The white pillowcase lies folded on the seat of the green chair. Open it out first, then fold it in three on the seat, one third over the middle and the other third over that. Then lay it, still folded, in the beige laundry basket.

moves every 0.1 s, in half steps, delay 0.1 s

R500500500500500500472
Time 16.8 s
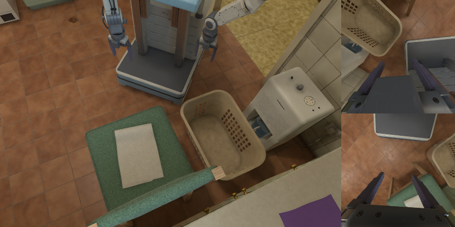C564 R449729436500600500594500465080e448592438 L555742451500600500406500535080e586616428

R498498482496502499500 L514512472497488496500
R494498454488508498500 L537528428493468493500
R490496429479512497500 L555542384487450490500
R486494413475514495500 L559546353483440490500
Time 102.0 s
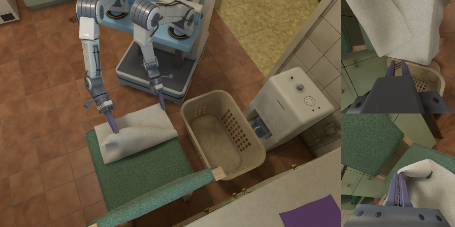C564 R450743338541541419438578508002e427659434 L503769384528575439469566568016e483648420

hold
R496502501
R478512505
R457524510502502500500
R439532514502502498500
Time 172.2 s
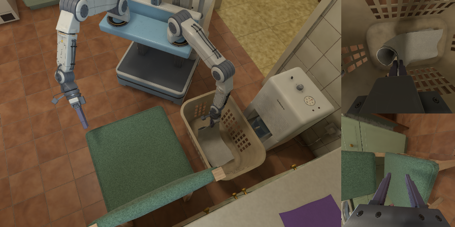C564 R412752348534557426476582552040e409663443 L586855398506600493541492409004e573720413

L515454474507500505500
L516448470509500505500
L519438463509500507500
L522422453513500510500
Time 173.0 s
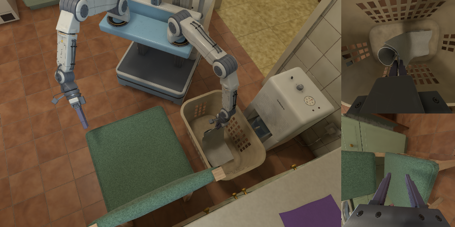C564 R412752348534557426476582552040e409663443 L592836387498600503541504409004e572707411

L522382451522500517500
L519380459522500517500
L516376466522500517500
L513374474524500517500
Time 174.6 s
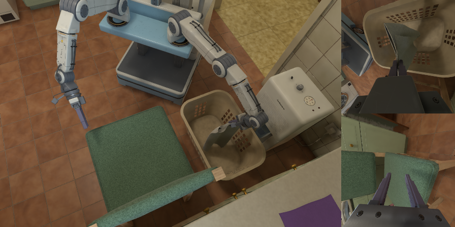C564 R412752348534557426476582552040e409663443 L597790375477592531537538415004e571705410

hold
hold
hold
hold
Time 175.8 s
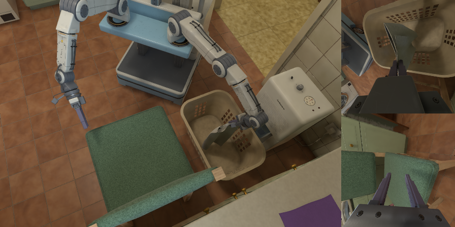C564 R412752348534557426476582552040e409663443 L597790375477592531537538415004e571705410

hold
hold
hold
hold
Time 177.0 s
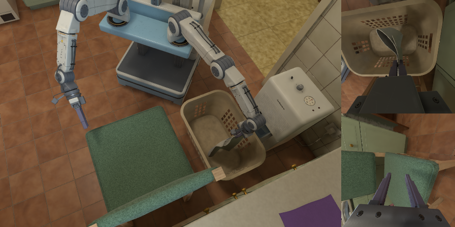C564 R412752348534557426476582552040e409663443 L606796356496600506541507409004e569707408

L536560422462500475500
L525570446471500480500
L508574485487500490500
L491570521500500500500
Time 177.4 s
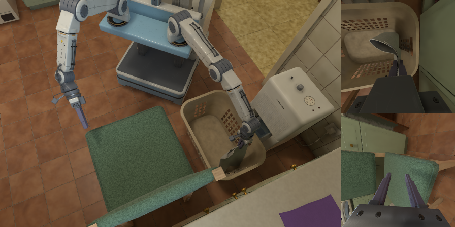C564 R412752348534557426476582552040e409663443 L612804343510599486541484410004e567712408

L476560558516500512500
L463550584527500519500
L457542597533500524500
L453540601533500524500
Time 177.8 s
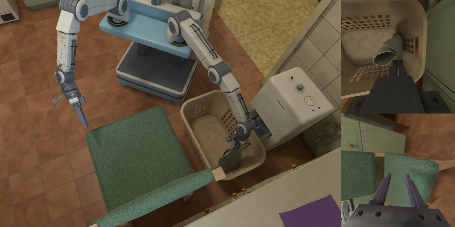C564 R412752348534557426476582552040e409663443 L609814349507599490541488410004e568717408

L455544601531500522500
L455552601527500519500
L457560597520500515500
L456566595516500512500
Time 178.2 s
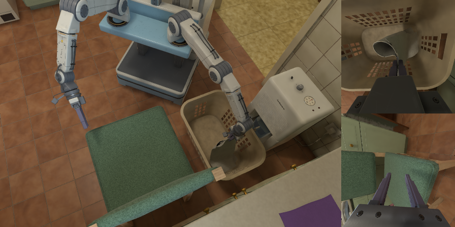C564 R412752348534557426476582552040e409663443 L602821364496600506541508409004e569717410

L460570590511500509500
L459572588509500507500
L461576586
L463580582
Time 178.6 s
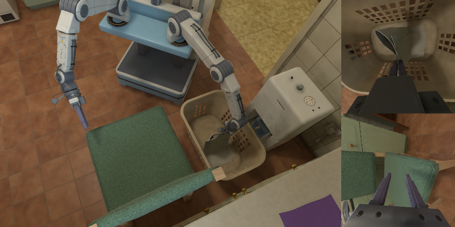C564 R412752348534557426476582552040e409663443 L596832378490599513540516410004e571717411

L464584579498500498500
L466588575496500497500
L467590573491500495500
L467592571491500493500
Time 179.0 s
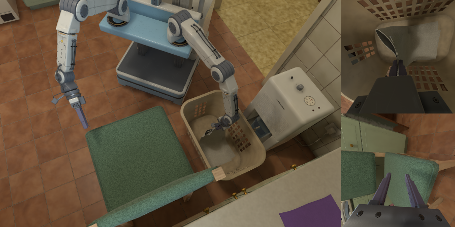C564 R412752348534557426476582552040e409663443 L590845390490599513540516410004e572720412

L469594571489500491500
L471594567488500489500
L472598564486500488500
L474598558486500488500
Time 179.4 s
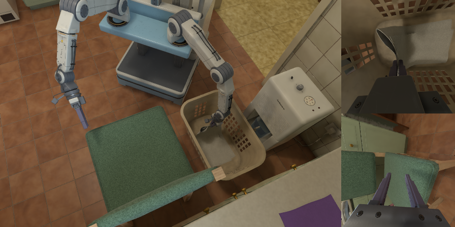C564 R412752348534557426476582552040e409663443 L586859401494599508541510409004e573727415

L480582545487500490500
L486562530489500491500
L492544519491500493500
L492538515493500495500
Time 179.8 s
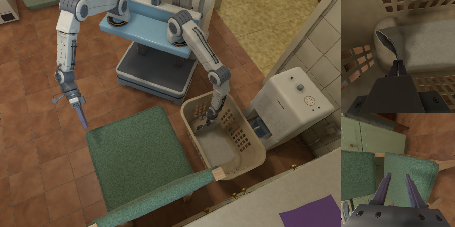C564 R412752348534557426476582552040e409663443 L582873409499600501541501409004e573737419

L492534515493500495500
L494534513493500493500
L492548517490500489500
L491572523486500486500
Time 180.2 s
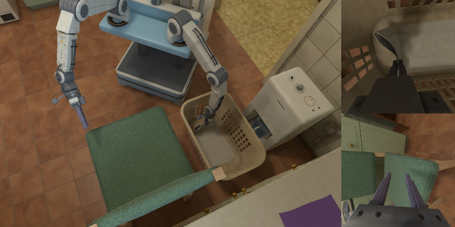C564 R412752348534557426476582552040e409663443 L581878411502600497541497409004e572742421

L491574523486500486500
L494554517
hold
L498508502
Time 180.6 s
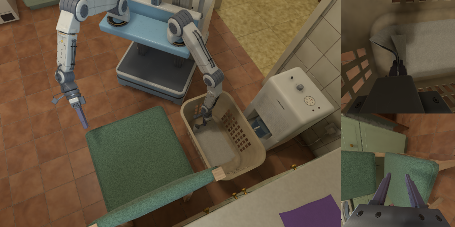C564 R412752348534557426476582552040e409663443 L580888414509599491541488409004e569752426

hold
hold
hold
hold
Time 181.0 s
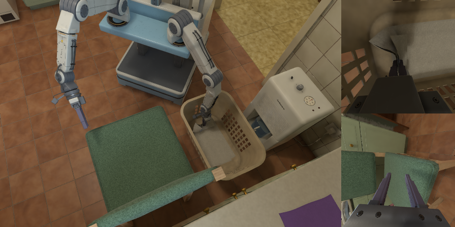C564 R412752348534557426476582552040e409663443 L580889415510599490541487410004e568753426

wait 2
R500506500
R500514500e502514500 L500498500e507498491
R500526500e502526500 Le512498486
R500534500e502534502 L500500500e516498482
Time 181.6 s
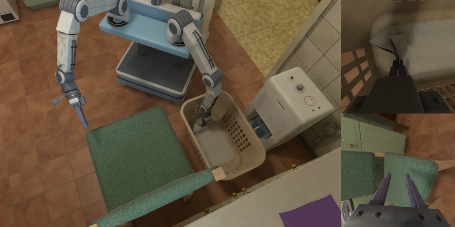C564 R412753348534557426476582552040e409664443 L579889415510599490541487410004e568753426

R500534500e502534502 Le516500482
R500528500e502530502
R500518500 L500500500
hold
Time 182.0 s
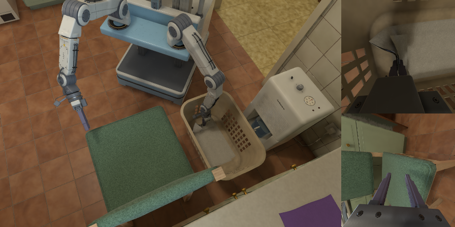C564 R412758348534557426476582552040e409669443 L580889415510599490541487410004e571753423

hold
hold
L495504509505500505500
L491508519509500509500
L487512526514500514500
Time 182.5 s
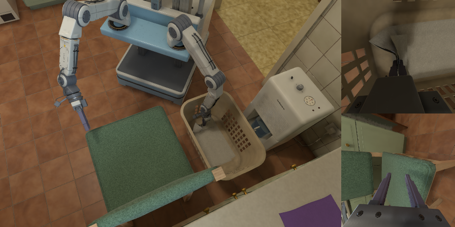C564 R412759348534557426476582552040e409670444 L579889415509599491541488410004e571753423

L486516528516500516500
L487522526516498516500
L489524524516500516500
L492520517
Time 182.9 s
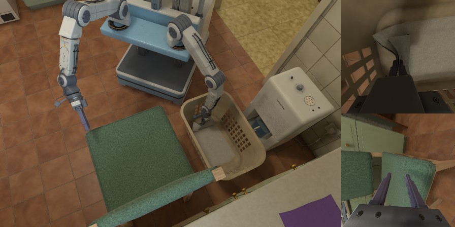C564 R412759348534557426476582552040e409670443 L578891419502600498541498409004e572755425

L495514509507500507500
hold
hold
hold
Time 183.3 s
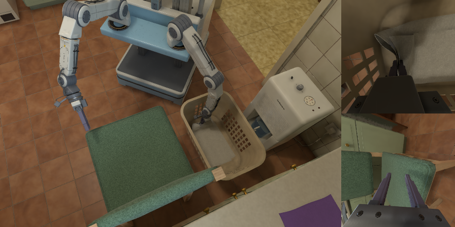C564 R412759348534557426476582552040e409670443 L577894421497600503542504409004e571758426

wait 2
L500498502502500502512
L499498504
L495494509505500505500
L494488515507500507500
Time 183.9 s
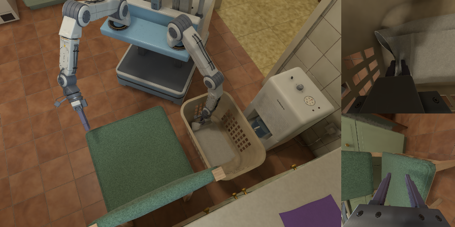C564 R412759348534557426476582552040e409670443 L576894421496600504542505409016e571758426

L491478519509500509500
L491468521509500509500
L491450519505500505500
L494432513500500500500
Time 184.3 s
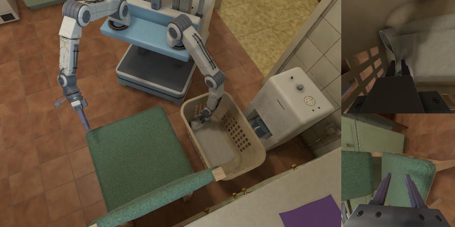C564 R412759348534557426476582552040e409670443 L575891423492599508541510410016e572755426

L501410496493500495500
L509394477488500487500
L519390459484500484500
L522398451481500480500
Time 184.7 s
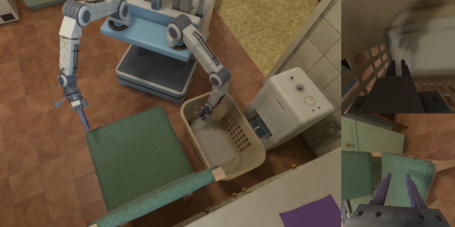C564 R412759348534557426476582552040e409670443 L575879424494600506542508409016e577743422

L517426461
L509458477491500491500
hold
hold
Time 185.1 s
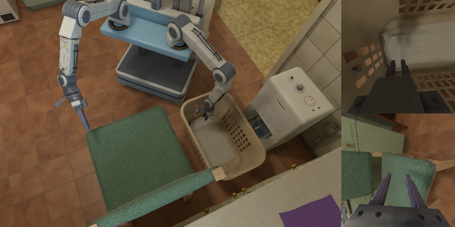C564 R412759348534557426476582552040e409670443 L578866418502600498542497409016e578729417

hold
hold
L507456489500500498532
L511410478498500498500
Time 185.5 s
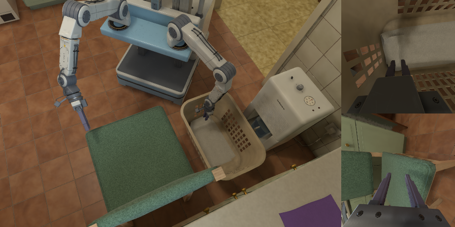C564 R412759348534557426476582552040e409670443 L578866417503600497542496409016e578729417

L514370470
L514356468496500499533
L512352468498500498500
L512350470497500496500
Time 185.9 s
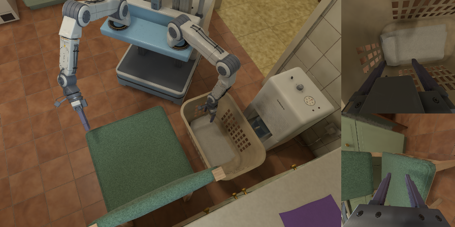C564 R412759347534557426476582552040e409670443 L580847413504600495542494409080e578713416

L512348472
L511348476498500498500
L509346479
L509348479498500500500
